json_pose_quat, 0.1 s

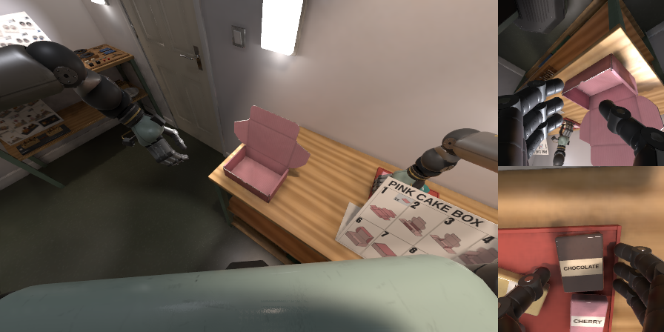R 408 -619 860, 0 0 -100, 60 80 0, 72, tips 0 -45 145, 23 45 147, 0 45 147, -23 45 147. L 496 194 1091, -7 -50 -86, 100 1 -9, 39, tips 0 30 145, 23 -28 147, 0 -28 146, -23 -28 146. Base. Head -4 54. Camera 127 -6 1504, 59 -4 -81, -7 -100 0
{"right": {"position": [0.408, -0.619, 0.860], "rotation": [0.001, -0.316, -0.949, -0.002], "gripper": 0.072, "thumb": [0.000, -0.045, 0.145], "index": [0.023, 0.045, 0.147], "middle": [0.000, 0.045, 0.147], "ring": [-0.023, 0.045, 0.147]}, "left": {"position": [0.496, 0.194, 1.091], "rotation": [0.153, 0.672, 0.693, -0.211], "gripper": 0.039, "thumb": [0.000, 0.030, 0.145], "index": [0.023, -0.028, 0.147], "middle": [0.000, -0.028, 0.146], "ring": [-0.023, -0.028, 0.146]}, "base": [0.000, 0.000, 0.000], "head": [-0.068, 0.941]}

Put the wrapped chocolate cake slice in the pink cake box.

{"right": {"position": [0.408, -0.620, 0.849], "rotation": [-0.001, -0.315, -0.949, -0.002], "gripper": 0.071, "thumb": [0.000, -0.046, 0.145], "index": [0.023, 0.044, 0.147], "middle": [0.000, 0.044, 0.147], "ring": [-0.023, 0.044, 0.147]}, "left": {"rotation": [0.154, 0.672, 0.693, -0.211], "gripper": 0.040}}
